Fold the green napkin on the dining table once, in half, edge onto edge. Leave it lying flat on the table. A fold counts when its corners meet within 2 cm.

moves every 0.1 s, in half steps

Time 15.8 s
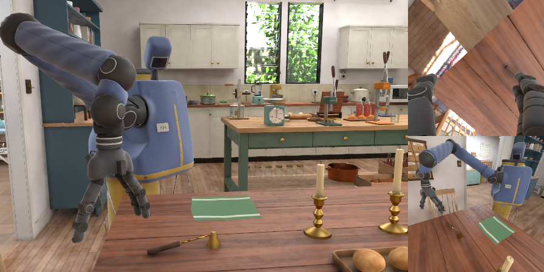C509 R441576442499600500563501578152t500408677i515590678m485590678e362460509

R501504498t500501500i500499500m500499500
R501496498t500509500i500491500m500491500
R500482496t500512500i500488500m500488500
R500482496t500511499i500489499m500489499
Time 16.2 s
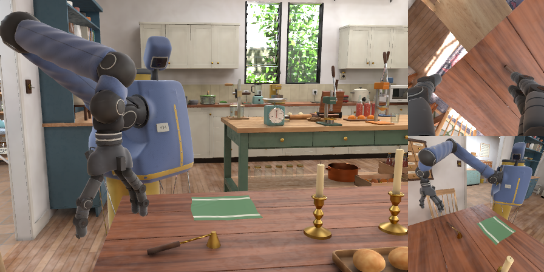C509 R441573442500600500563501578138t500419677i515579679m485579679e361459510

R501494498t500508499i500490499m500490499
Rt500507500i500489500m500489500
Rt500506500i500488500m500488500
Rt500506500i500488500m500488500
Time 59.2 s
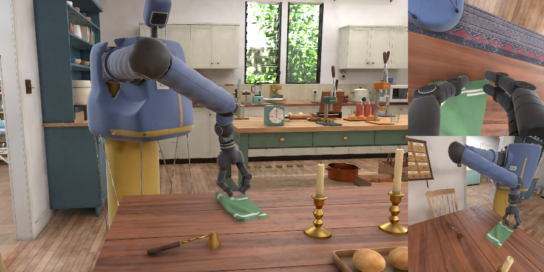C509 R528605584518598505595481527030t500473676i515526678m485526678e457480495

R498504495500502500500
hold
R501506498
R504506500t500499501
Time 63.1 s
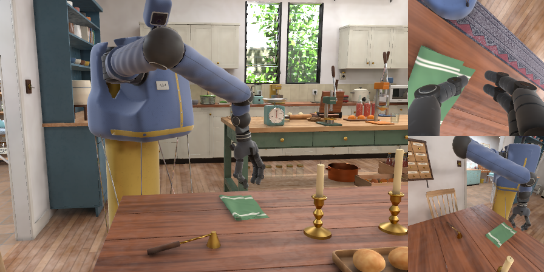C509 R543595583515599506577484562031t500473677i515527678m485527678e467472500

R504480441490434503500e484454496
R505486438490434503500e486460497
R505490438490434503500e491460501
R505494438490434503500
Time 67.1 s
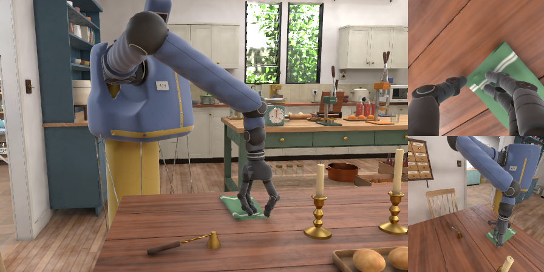C509 R543606530506600494422509561034t500470676i515528678m485527678e456462496

hold
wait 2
Rt500503500i500497500m500498500
R498506499t500504500i500495500m500495500
R496506500t500504500i500495500
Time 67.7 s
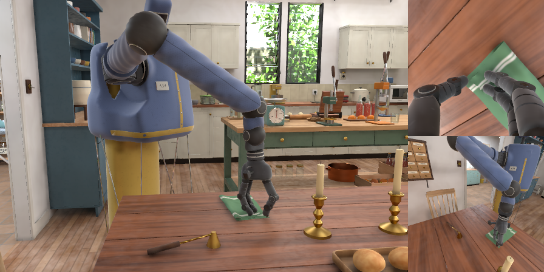C509 R542606531506600494422509561029t500473676i515525678m485525678e456462496

R495504502t500504500i500495500m500496500
R495504502t500504500i500495500m500496500
R495504502t500504500i500495500m500496500
R495506502t500504500i500495500m500496500
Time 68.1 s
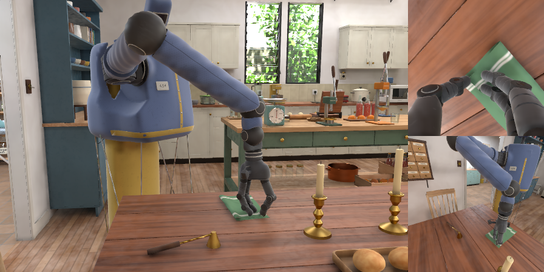C509 R541606532507600494422509561019t500478676i515519678m485520678e455462495

R495506502t500504500i500495500m500496500
R495506502t500504500i500495500m500496500
R495508502t500504500i500495500m500496500
R495506502t500504500i500495500m500496500
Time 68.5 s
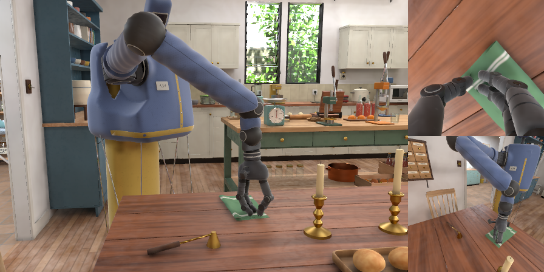C509 R540606533506600494422509561007t500483676i515512678m485514677e454463495

R495506502t500504500i500496500m500497501
R496506500501500498500t500504500i500496500m500497501
R497506501t500504501i500496501m500497501
Rt500504500i500496500m500496500
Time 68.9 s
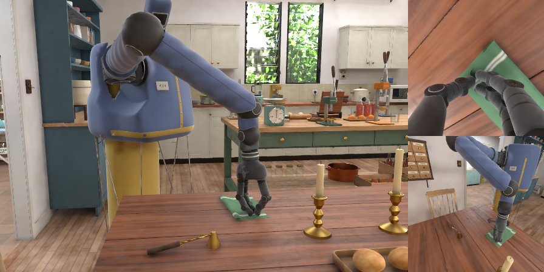C509 R539606533507600494422509561000t500487676i515508678m485510678e453463495

R501508498t500505500i500495500m500496500
Rt500505500i500496500m500496500
Rt500505500m500497501
R501504496t500503500i500500501m500500501
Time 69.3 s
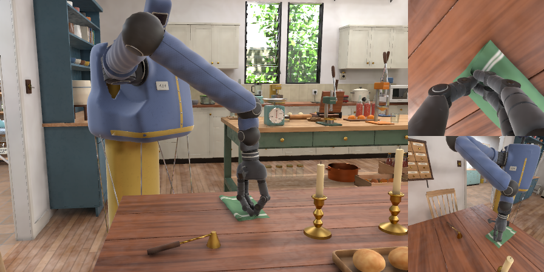C509 R539606533507600494422509561000t500492677i515504678m485505678e453463495

R501506496t500509496i500494498m500495498
Rt500517491i500486494m500488494
Rt500523487i500482491m500483492
Rt500521488
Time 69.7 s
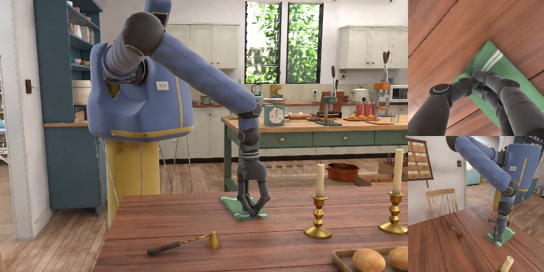C509 R539607533507600494422509561000t500495676i515502678m485503677e453463495

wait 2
R499496497
R498488499
R497480501
R497476501
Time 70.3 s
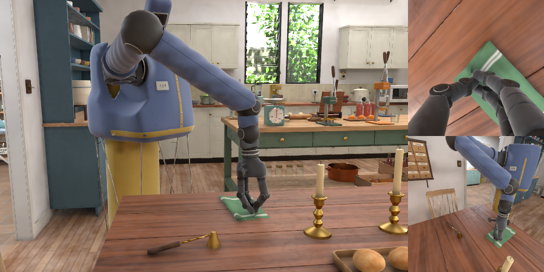C509 R539604534507600494422509561000t500495676i515502678m485503677e452461495

R498480499t500520489
R501488498
R501496498
Rt500497501i500504500m500504501
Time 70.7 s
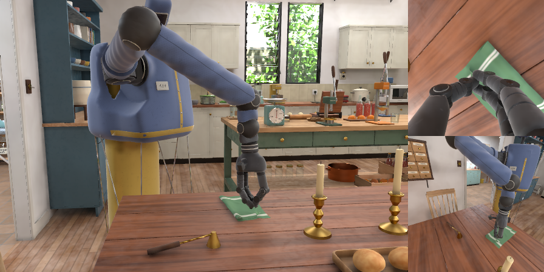C509 R538600534507600494422509561000t500495676i515502678m485503677e451459494

hold
hold
Rt500501500i500500499m500499500
Rt500502499i500499499m500498499
Rt500500499i500500501m500499500
Rt500499500i500501501m500501500
hold
Ri500501500
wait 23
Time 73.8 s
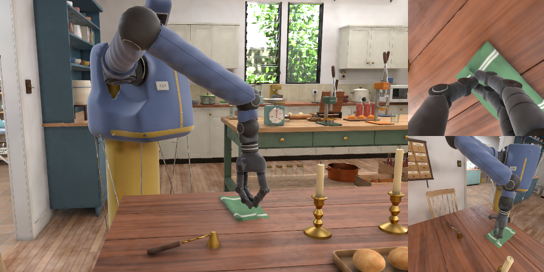C509 R538600534507600494422509561000t500493676i515505678m485506678e451459495

R503502499501500503500t500498500i500502500m500502500
R506502500503500503500t500491501i500509501m500508501
R511500500505500504500t500484501i500514501m500514501
R509502499504500506500t500482500i500517500m500517500
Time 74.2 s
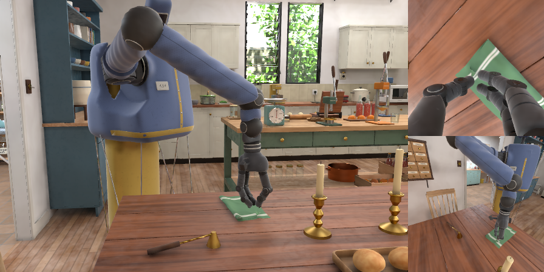C509 R540599534505600496422506562010t500482677i515515678m485515678e453459495

R508500501t500488500
R508502501503500503500m500507500
R504502500t500499500
hold
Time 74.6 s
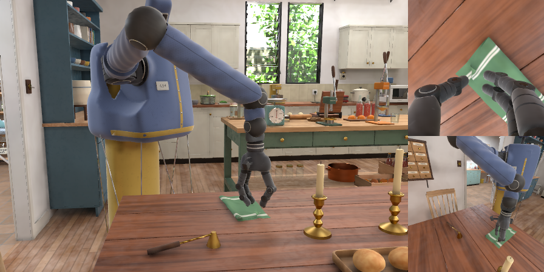C509 R541599535502600498421503562028t500474677i515524678m485524678e455459496

hold
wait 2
R497490507500488500500t500501500i500499500
R493476523499472502500e507464509
R483474547501458503500e514458514
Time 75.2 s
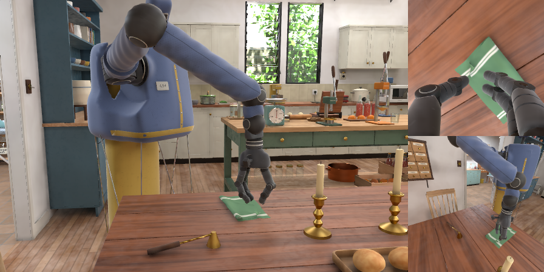C509 R540596538503600498415503553027t500474676i515524678m485524678e455456497

R476478570501446503500
R472484581501440503500
R471490583501438503500
R471496583500438504500e540472524
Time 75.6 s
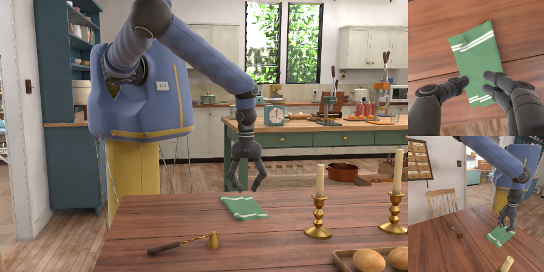C509 R534591555502600499401502512027t500475676i515524678m485524678e459450500

R471500585500438504500e547474527
R471504585501440503500e550480531
R471506583503440503500
R475510574503446503500
